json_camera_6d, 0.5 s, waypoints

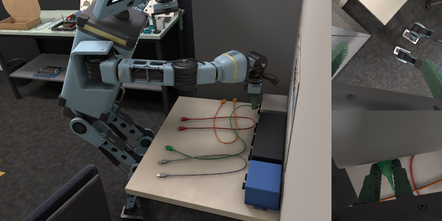R 387 -24 1324, 14 82 56, -32 57 -76, 19. L 15 -383 1430, 16 95 27, -98 19 -7, 110. Base. Camera 819, -11 -82 -56
{"right": {"position": [0.387, -0.024, 1.324], "rotation": [0.938, 0.074, -0.338, -0.319, 0.569, -0.759], "gripper": 0.019}, "left": {"position": [0.015, -0.383, 1.430], "rotation": [0.121, 0.248, -0.961, -0.979, 0.190, -0.074], "gripper": 0.110}, "base": [0.000, 0.000, 0.000]}

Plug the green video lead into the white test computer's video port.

{"right": {"position": [0.397, -0.022, 1.323], "rotation": [0.905, 0.054, -0.422, -0.377, 0.559, -0.738], "gripper": 0.000}, "left": {"position": [0.015, -0.383, 1.430], "rotation": [0.121, 0.248, -0.961, -0.979, 0.190, -0.074], "gripper": 0.110}, "base": [0.000, 0.000, 0.000]}
